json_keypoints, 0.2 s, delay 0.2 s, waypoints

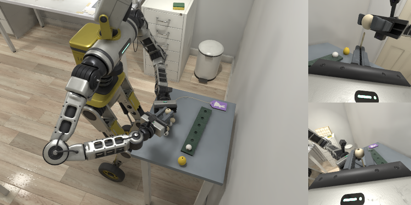R 364 -130 189, 33 94 -10, 94 -33 4, 26. L 366 -132 116, 43 -90 10, -90 -43 4, 3. Base. Camera 534 -743 1021, -23 59 -77, 93 36 0
{"right": {"points": [324.4, -242.4, 200.4, 342.1, -122.2, 187.9, 385.3, -137.1, 189.7]}, "left": {"points": [313.9, -24.4, 104.4, 355.7, -136.8, 116.3, 376.3, -127.0, 115.4]}, "base": [0.0, 0.0, 0.000]}

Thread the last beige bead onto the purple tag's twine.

{"right": {"points": [327.3, -244.4, 192.4, 349.4, -125.8, 179.8, 383.7, -137.6, 181.2]}, "left": {"points": [314.1, -24.5, 105.9, 357.2, -136.5, 116.2, 375.2, -127.8, 115.5]}}
